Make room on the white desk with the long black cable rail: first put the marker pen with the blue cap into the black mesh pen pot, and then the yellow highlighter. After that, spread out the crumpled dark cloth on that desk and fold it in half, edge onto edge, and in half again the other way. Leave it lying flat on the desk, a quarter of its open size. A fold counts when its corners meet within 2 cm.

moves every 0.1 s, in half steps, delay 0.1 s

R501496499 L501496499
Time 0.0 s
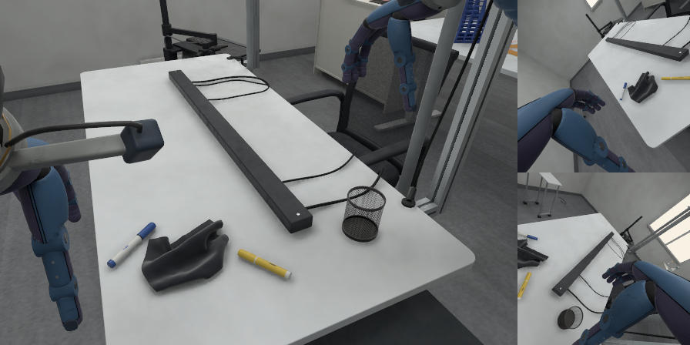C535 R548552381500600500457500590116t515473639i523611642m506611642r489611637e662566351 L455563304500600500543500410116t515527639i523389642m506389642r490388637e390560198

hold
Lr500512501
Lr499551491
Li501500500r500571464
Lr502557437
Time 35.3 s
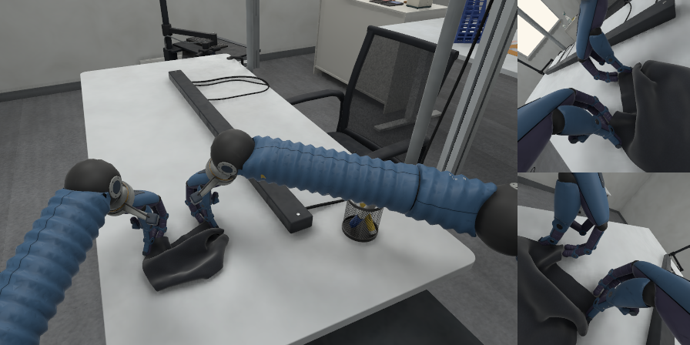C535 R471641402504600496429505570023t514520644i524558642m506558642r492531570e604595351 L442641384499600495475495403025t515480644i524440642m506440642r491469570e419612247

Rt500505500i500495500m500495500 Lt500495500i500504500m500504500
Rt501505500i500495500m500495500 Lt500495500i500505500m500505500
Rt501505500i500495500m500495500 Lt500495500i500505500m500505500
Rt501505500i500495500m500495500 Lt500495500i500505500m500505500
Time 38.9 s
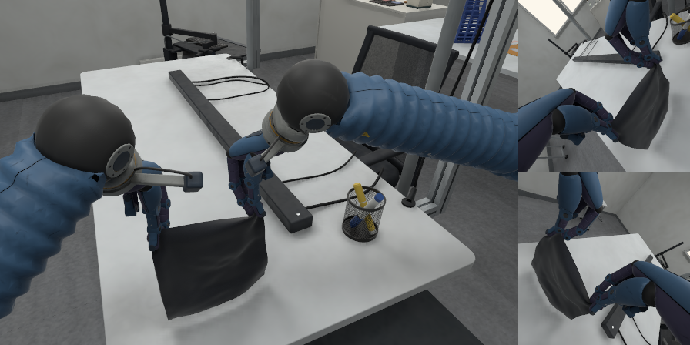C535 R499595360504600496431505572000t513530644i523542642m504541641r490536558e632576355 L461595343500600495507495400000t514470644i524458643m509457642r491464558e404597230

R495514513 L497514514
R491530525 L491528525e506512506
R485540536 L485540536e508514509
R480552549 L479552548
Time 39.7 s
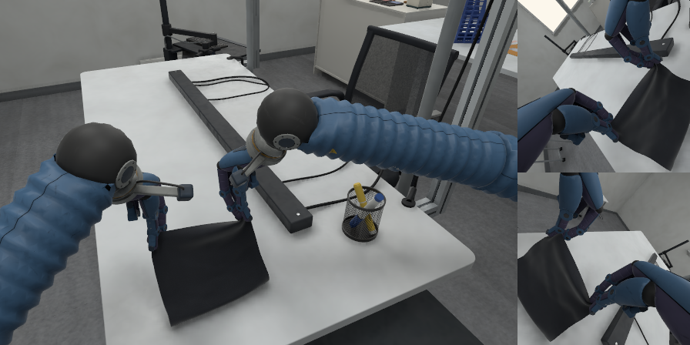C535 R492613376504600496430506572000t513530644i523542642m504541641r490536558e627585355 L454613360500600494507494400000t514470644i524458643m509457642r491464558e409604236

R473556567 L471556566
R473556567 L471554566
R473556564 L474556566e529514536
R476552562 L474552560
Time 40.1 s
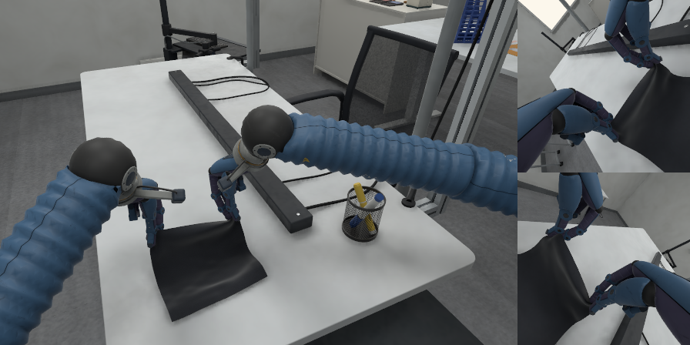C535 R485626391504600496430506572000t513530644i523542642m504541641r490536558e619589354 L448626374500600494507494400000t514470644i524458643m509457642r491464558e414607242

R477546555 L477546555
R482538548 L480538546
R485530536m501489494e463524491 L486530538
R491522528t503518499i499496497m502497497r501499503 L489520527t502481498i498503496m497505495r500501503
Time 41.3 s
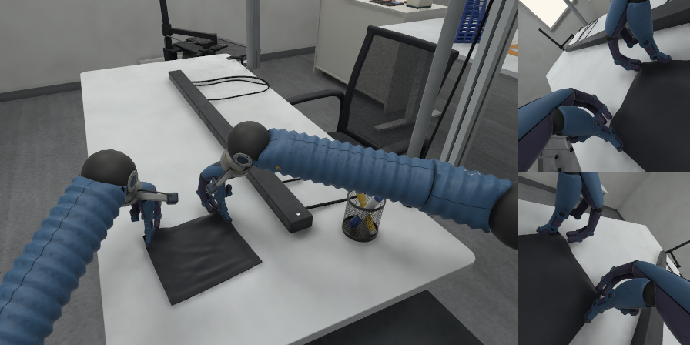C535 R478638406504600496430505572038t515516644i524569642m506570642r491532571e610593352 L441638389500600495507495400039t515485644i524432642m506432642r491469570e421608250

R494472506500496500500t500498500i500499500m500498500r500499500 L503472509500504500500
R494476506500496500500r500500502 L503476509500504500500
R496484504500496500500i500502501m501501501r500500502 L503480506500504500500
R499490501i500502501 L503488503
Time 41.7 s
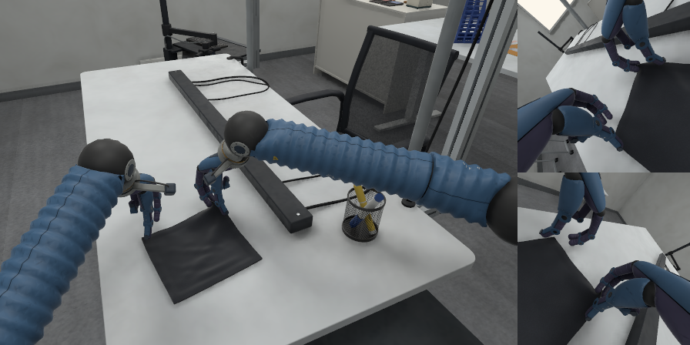C535 R477633407504600496429505570036t515516645i524567642m506567642r491531570e608591352 L441633391500600495504495400039t515485644i524432642m506432642r491469570e422606253

Rm500501501
hold
hold
hold
R500502503500496500500 L500502497500496500500
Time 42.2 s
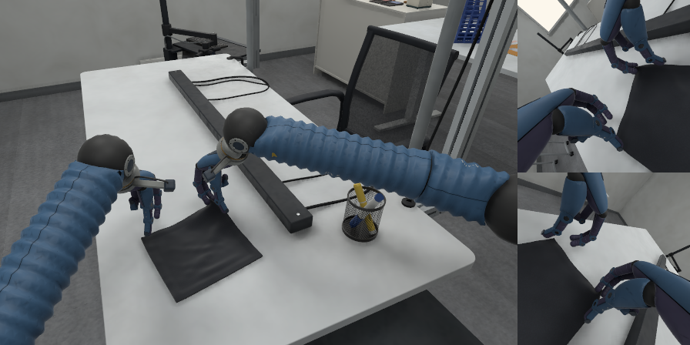C535 R477633408504600496428505569038t515515644i524568643m506569643r491531570e608591352 L441633392500600494503494400039t515485644i524432642m506432642r491469570e422606253

R497508508500490500500m500499499 L499508496500490500500
R493516515501486501500 L497516494500486500500
R492522521501482501500i500500499 L497522494500482500500
R492526518500482500500 L499526493500484500500
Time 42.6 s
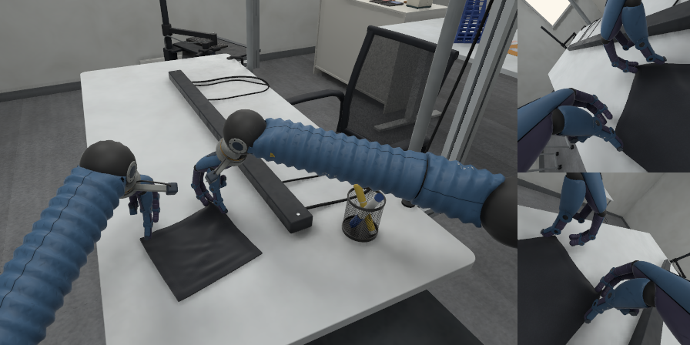C535 R475637411504600497422505562038t515515644i524568642m506568642r491531570e606592351 L440637391501600494513494401039t515485644i524432642m506432642r491469570e422608252

R495526515500486500500t500502500i500497500m500498500 L500524494501486501500t500499500i500502500m500501500
R497518508t500505500i500496500m500495500 L500518497t500495500i500506500m500504500
R501510501i500495500 L501510499500496500500m500504500
R503504497t500505500i500495500m500495500 L501504499t500495500i500506500m500504500
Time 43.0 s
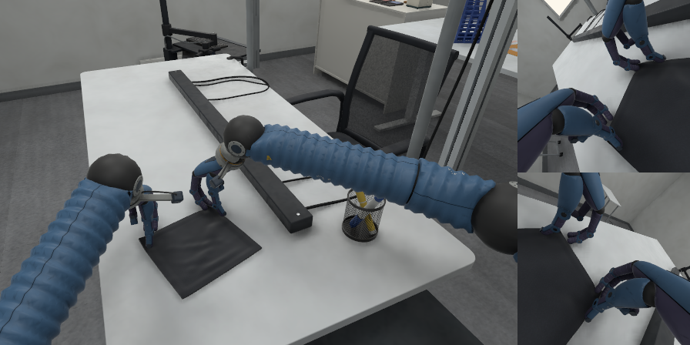C535 R474641413504600497418505557030t515519644i524564642m506564642r491531570e603594350 L440641390501600495520495402031t515482644i524437642m506435642r491469570e422611251

R504504499500498500500t500505500i500496500m500495500 Lt500495500i500506500m500504500
Rt500505500i500496500m500495500 Lt500495500i500506500m500504500
R501504499500500500500t500505500i500496500m500495500 Lt500495500i499506500m500504500
Rt500505500i500496501m500495500 Lt500495500i499506500m500504501
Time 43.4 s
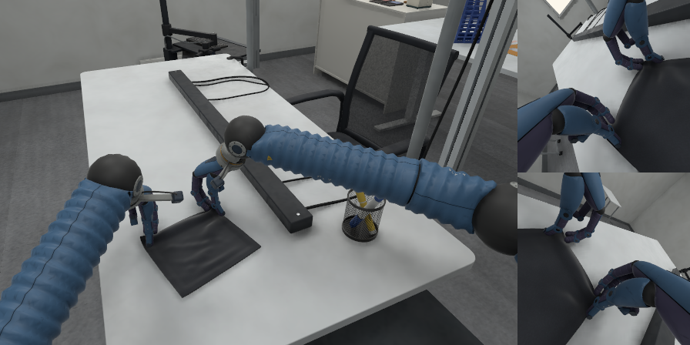C535 R474641413504600497418505557020t515523644i524558642m506557642r491531570e603594350 L440641390501600495520494402021t515479644i524445643m506441642r491469570e422611251

Rt500505500i500496501m500495500 Lt500495500i500506500m500504501
Rt500505500i500496500m500495500 Lt500495500i500506500m500505500
R503504500t500505500i500495500m500495500 Lt500495500i500506500m500506500
Rt500505500i500495500m500495500 L501502499t500495500i500506500m500506500
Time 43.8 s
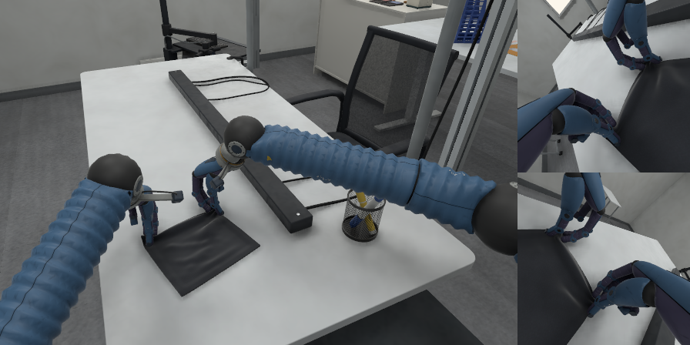C535 R474641413504600497418505557012t515525644i524552642m506551642r491531570e603594350 L440641390501600494520494402013t514477644i524451643m506446643r491469570e422611251

Rt500505500i500495501m500494500 Lt501495500i500507499m500506500
Rt500505500i500495500m500494500 Lt501495500i500506499m500506500
Ri500494500m500494500 Lt501500500i499505499m500506499
R504502499t501500500i500494499m500494499 L501500499m500506499
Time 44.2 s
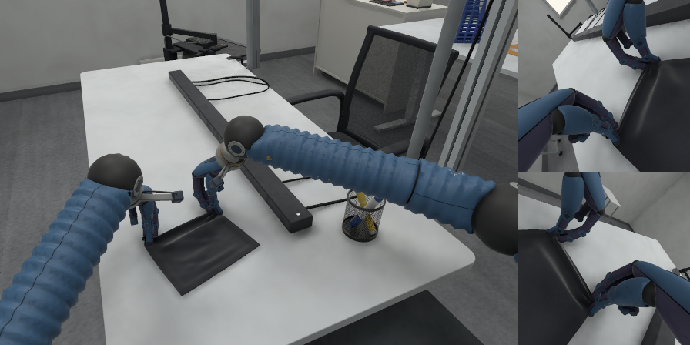C535 R474641413504600497418505557005t514526644i525547643m506546644r491531570e603594350 L440641390501600495520494402006t514475644i525456643m506454643r491469570e422611251

R504498499t501502500i499498499m500497498 L503498497t501495500i498505498m500502498
R507490496t501513500i497495497m500493496r500500498 L504488493t501484500i497509496m500505496r500499497e499494501
R510476490t501524498i496491495m499489493r500500496 L505474490t502473498i495513493m499509494r500500496
R513462488t502531497i496487494m498486492 L507462487t502470497i494513493m499511494r500500496
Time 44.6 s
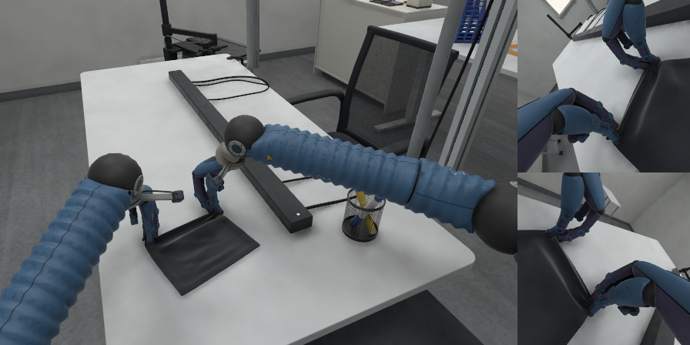C535 R474639412504600497418505557003t515527644i524546642m507544643r491531568e604593351 L440639390501600495520494402001t515473645i525458643m506456641r491468567e421609250

R513458488r500501496 L509458486r500499496
R510464490m501487492r500501496 L506466489t502471497m500510494r500499496
R507476493t502527496m503493495 L503476492i496515492r500499497
R504488496i495486493r500501497 L503486494r500499497
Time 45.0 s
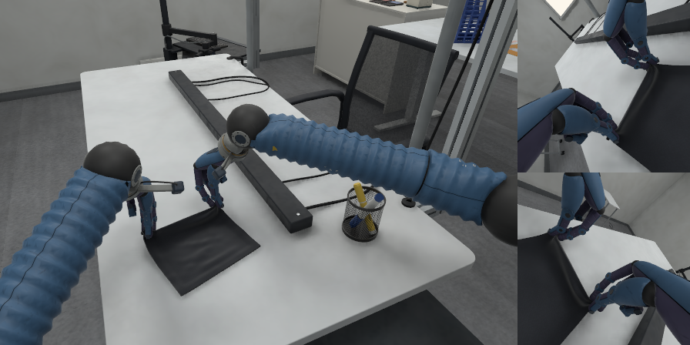C535 R476633410504600497418505557000t516531645i525547643m505539640r491532563e607591352 L441633388501600495520495402001t514472644i521456643m505457641r491467562e420607250

R504494499t501527496m500491495r500501497 Lr500499497
Rt499528496i494484493m498490495r500501497 Lr500499497
Rr500501497 Lr500499498
Ri495483492r500501498 Lr500498498
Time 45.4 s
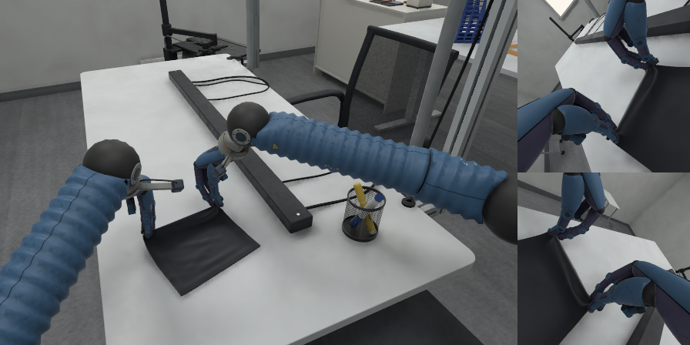C535 R476632410504600497418505557000t517532645i524547644m504538640r491534559e607590352 L442632387501600495520495402001t514472644i521456643m506457641r491466559e420607250

Rr500502498
hold
hold
R506492492i494485492m501492495 L504492493
R510486485 L510486485
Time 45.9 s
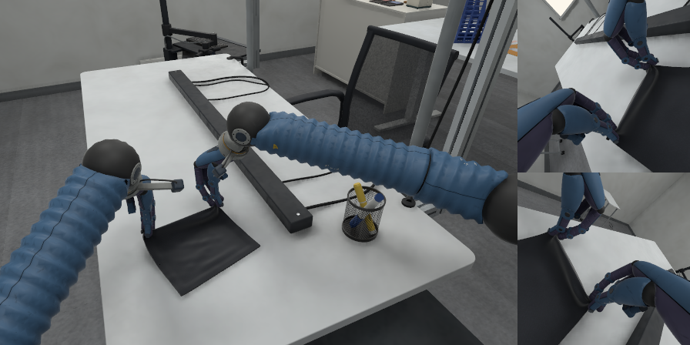C535 R476632410504600497418505557000t517532645i526546644m504537640r491536557e608590352 L442632387501600495520495402001t514472644i521456643m506457641r491464558e419607249

R519478474 L518480472
R525476462t499528495 L527476461
R537478451 L534476451
R540482443i493484492e545514504 L538482442e481506474
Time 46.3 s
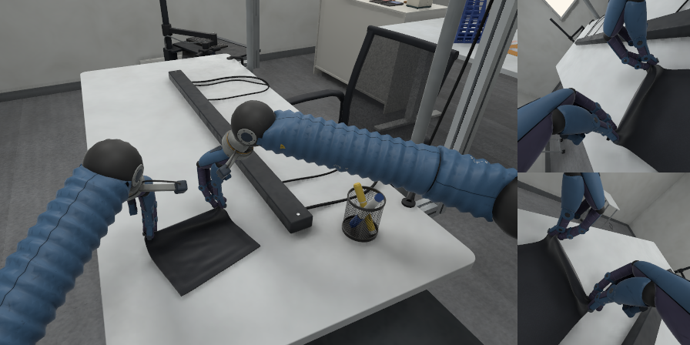C535 R480629404504600498418505557000t518532644i527546643m506537640r491536557e615590353 L446629381501600495520495402001t514472644i520456643m506457641r491464557e416608245

R541498442t499529496 L538498442e482512470
R537514446 L535514447e488520473
R529522458i491485493 L529522458
R522526468 L522524468
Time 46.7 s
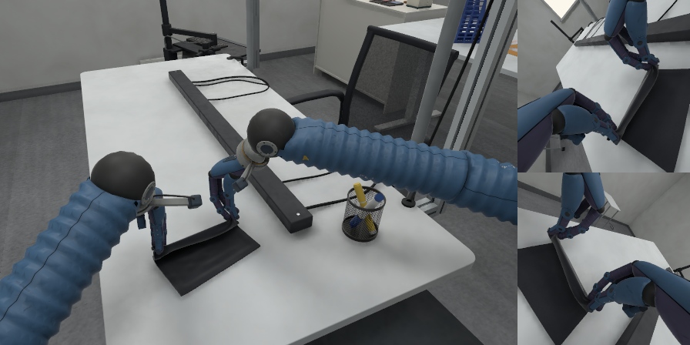C535 R488629392504600498418505557000t518532644i528545643m506537640r491536557e625593353 L453629370501600495520495402001t514472644i520456643m506457641r491464557e413611238

R515520478 L515520478
R510514488 L509514486
R506506494
hold
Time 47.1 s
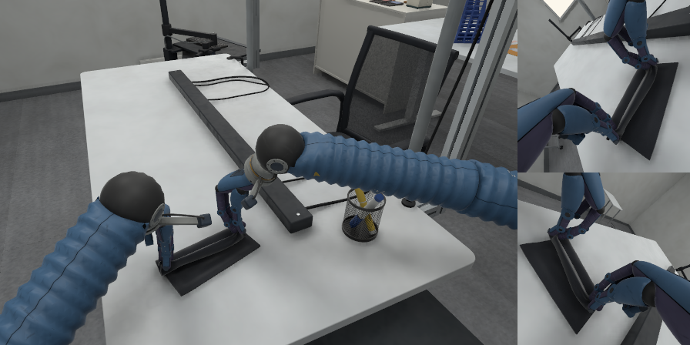C535 R490634389504600497418505557000t517532644i526546644m506538640r491536557e628595353 L456634366501600495520495402001t514472644i521456643m506457641r491464557e412613236

hold
R499496501500496500500 L502498496500498500500
R497498506500492500500 L503498494500494500500
R494498508500490500500 L503498492500488500500
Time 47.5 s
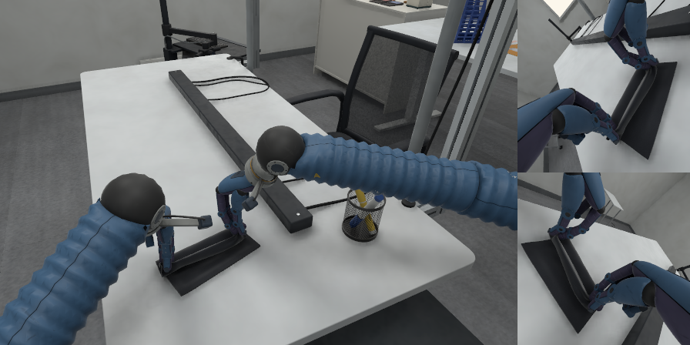C535 R490634389504600497417505555000t517532644i526546644m506538640r491536557e627595353 L456634366501600495521495402001t513472644i520456643m506457641r491464557e412613236

R493498510500488500500 L506498492500488500500
R493496510500488500500 L506498492500488500500
R494496508500490500500 L504496493500490500500
hold
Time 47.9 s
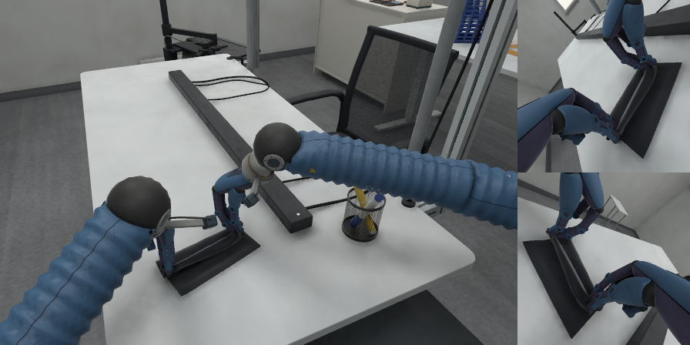C535 R488634391505600497412506548000t518532644i526546644m506538640r491536557e625595353 L457634364502600495529495405001t513472644i520456643m506457641r491464557e412614236

hold
hold
hold
R504496502 L504496499
R506496506 L508496500
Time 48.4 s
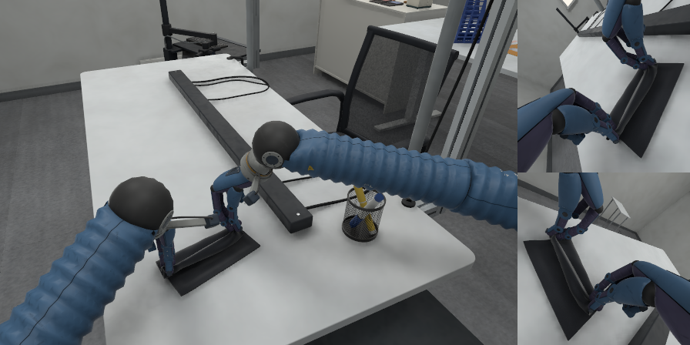C535 R488634391505600497412506547000t518532644i526546644m506538640r491536557e625595353 L457634364502600495531495405001t513472644i520456643m506457641r491464557e413614236

R507496510 L511496503
R508498509 L511496503
R508498509 L510498502
R507496507 L510496502
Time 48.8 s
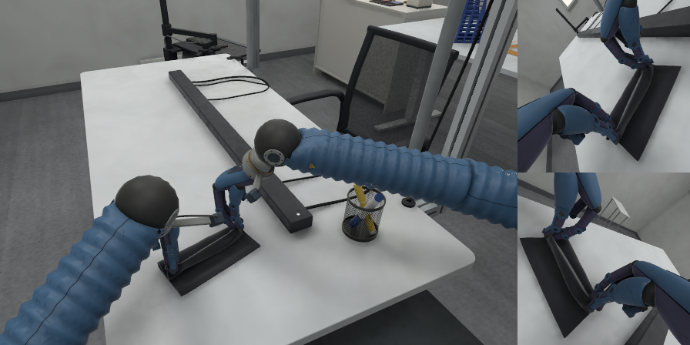C535 R489634394505600497412506547000t518532644i526546644m506538640r491536557e626595353 L459634365502600495531495405001t513472644i520456643m506457641r491464557e414614238

hold
hold
hold
R501500499 L500500497
R501502499 L500502497t503472497
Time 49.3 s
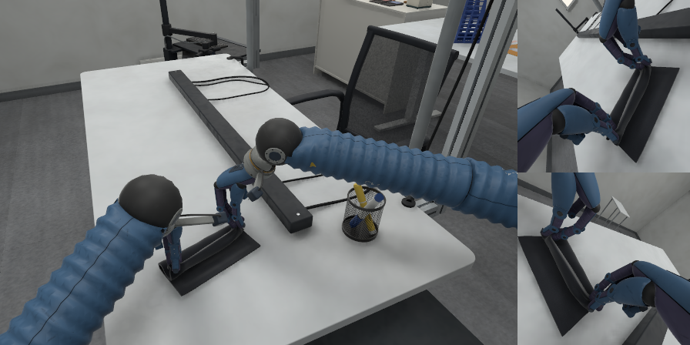C535 R489634394505600497412505547000t518532644i526546644m506538640r491536557e626595353 L460634365502600495531495405001t513472644i520456643m506457641r491464557e414614238

R501504499t499518498i496492494m500500497r500499503 L500504497t503481499i500508495m500502497r500502503
R503504497t498499501i500509499m500516501r500496508 L500504497t502498500i504489499m501488500r500504508
R503502497t497486500i499516499m500523501r500498509 L500502497t501510500i502483500m501482501r500502507
R500500497t496480500i500516499m500520502r500499507 L501500499t500514500i500484499m500481501r500501507
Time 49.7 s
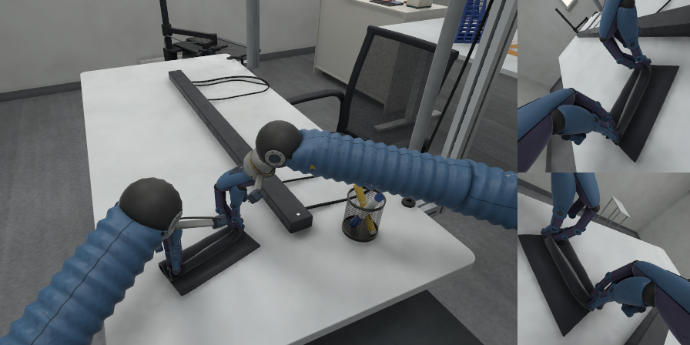C535 R489636394505600497412506547001t517534645i526552643m506548640r491533563e626596353 L459636365502600495531495405007t515470645i524449643m506448641r491467563e414615237

Rt499486499i498512499m500515501r500499506 Li500487499m500488501r500501506
R500496497t500496500i498504499m500507501 L501496499i500494500m500496501
R503488497m500502501 L503488497t500501500i500498500
R503480497 L503480497m500501500
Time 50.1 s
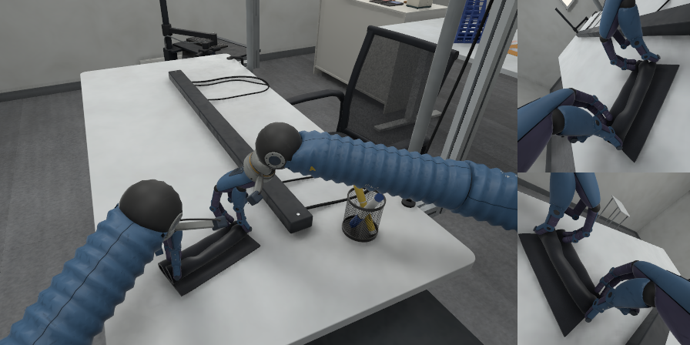C535 R489636394505600497412506547035t515517644i523566642m506567642r491532571e626595353 L459636365502600495531495405035t515484645i524434642m506434642r491468570e414615237

R506470497 L506472497
R510462499t500498500i500502501m500502500 L508468500500504500500t500499500i500501500m500501500e501484513
R516456502t500494500i500505501m500506500 L517468506501512501500t500498500m500502499
R521454505t500491499i500508500m500509500 L522472512501520501500t500492500i500503499m500504498r500500498
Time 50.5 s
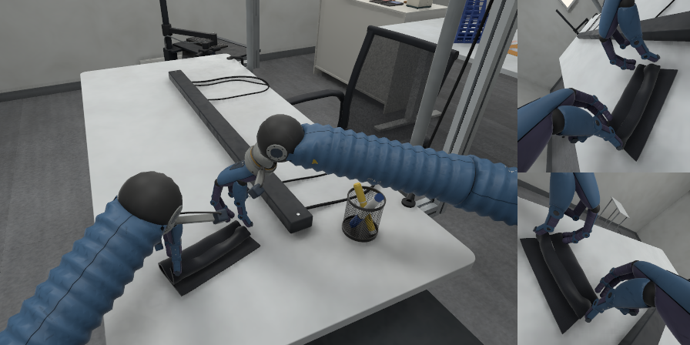C535 R490630394505600497412505547037t515516645i523567642m506567642r491532571e627592354 L460631365502600495529495404034t515483645i523435642m506435642r491468570e414612239

R528454509t500489499i500510500m500510500 L529480519500528500500t501500500i501500500m500501500r500500501
R532456511t500489499i500511500m500510500 L535488525500532500500t500502500m500498501r500500501
R535458514t500491499i500509500m500509500 L537494528500536500500i500499501m500498501
R536458515 L537496528500538500500
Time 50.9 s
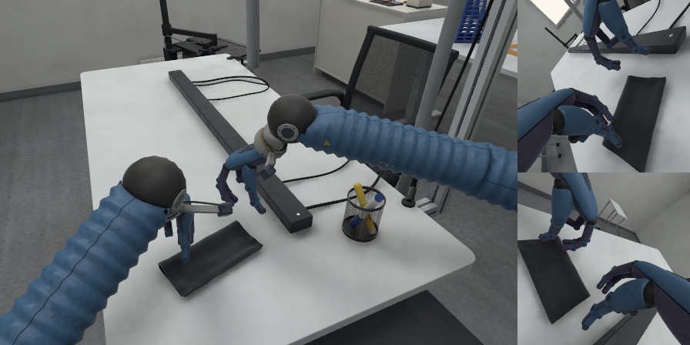C535 R496621396505600497412505547063t515502643i523580643m506580642r491532571e632588354 L467628370500600495508495400032t515482645i524435642m506435642r491468571e416611244

R534458515 L537494528501538499500
R534458515 L539494527501536499500
R536458515 L536494526500536500500
R535458514 L537496528500538500500
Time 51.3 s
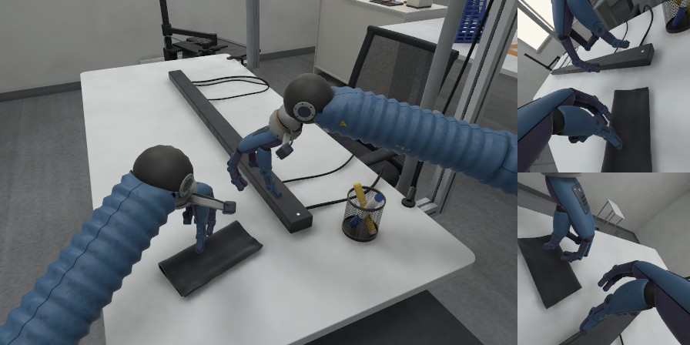C535 R503613400505600497412505547070t515499643i523584642m506584642r491532571e637584354 L474628376499600495481495402032t515482645i524435643m506435642r491468571e421610250

R535458514 L537496528501538499500e529494536
R535458514 L537496528501536499500
R535458514 L536494526501536499500
R532460514 L535496525500538500500
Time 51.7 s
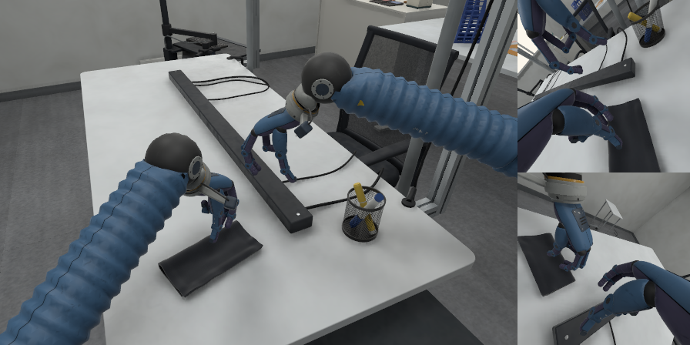C535 R511605403505600497412505547070t515499643i523584642m506584642r491532571e642581354 L482628382498600495455495411032t515482645i524435643m506435642r491468571e427608258

R528466512 L529502522500538500500
R522472509 L525508518501536499500
R514480503 L517514512501532499500
R507484502 L508514506501526501500
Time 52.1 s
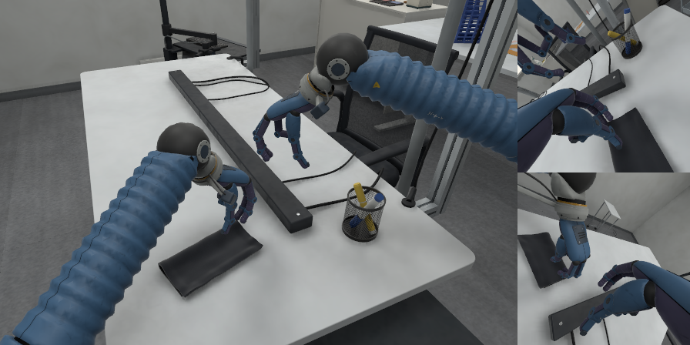C535 R517599406505600497412505547070t515499643i523584642m506584642r491532571e645579354 L488629387497600496433495426032t515482645i524435643m506435642r491468571e433608264

L503510500500518500500
L500508497500512500500
hold
hold
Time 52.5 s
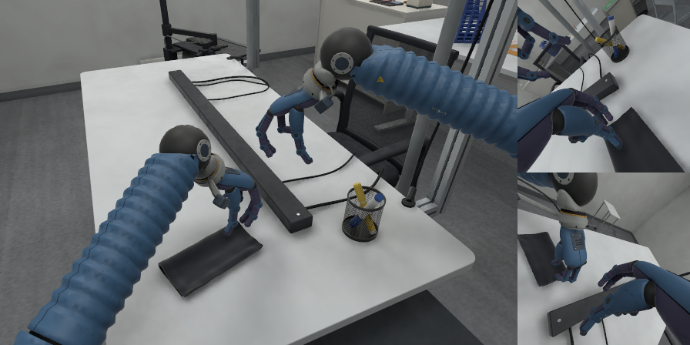C535 R517598406505600497412505547070t515499643i523584642m506584642r491532571e645578354 L489632388496600497424495435032t515482645i524435643m506435642r491468571e434609265

hold
R500496497
hold
R499496496
R496496496 L496496496
hold
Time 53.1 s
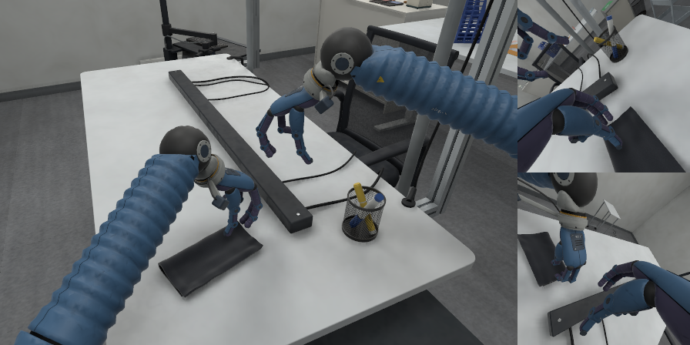C535 R517598406505600497412505547070t515499643i523584642m506584642r491532571e645578354 L489632388496600497424495435032t515482645i524435643m506435642r491468571e434609264

hold
hold
L503504497
L504514496
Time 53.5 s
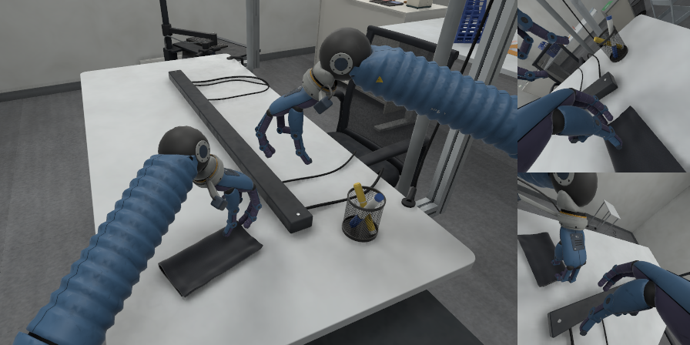C535 R517598406505600497412505547070t515499643i523584642m506584642r491532571e645578354 L489633388496600497424495435032t515482645i524435643m506435642r491468571e434609264

L503522494
L502526496
L502526496
L502522496501498499500t500499500i500503500m500502500e504510499
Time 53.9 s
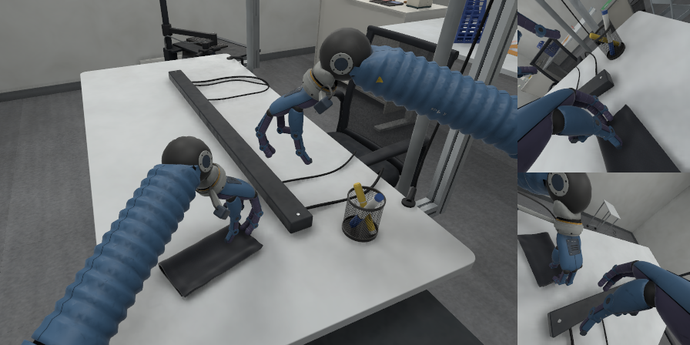C535 R517598406505600497412505547070t515499643i523584642m506584642r491532571e645578354 L489639387496600497424495435032t515482645i524435643m506435642r491468571e435613263

L500512497t500496500i500506500m500505500
Li500506500
L500504497t500496500i500506500m500505500
Lt500495500i500506500m500505500
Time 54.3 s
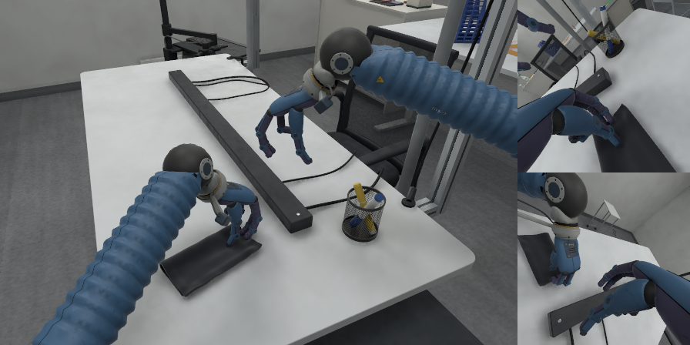C535 R517598406505600497412505547070t515499643i523584642m506584642r491532571e645578354 L490640387497600497425496435024t515480644i524442642m506441642r491468571e434613262

Li500506500
Lt500495500i500506500m500504501
Lt500495500i500506500m500504501
Lt500495500i500506500m500505500
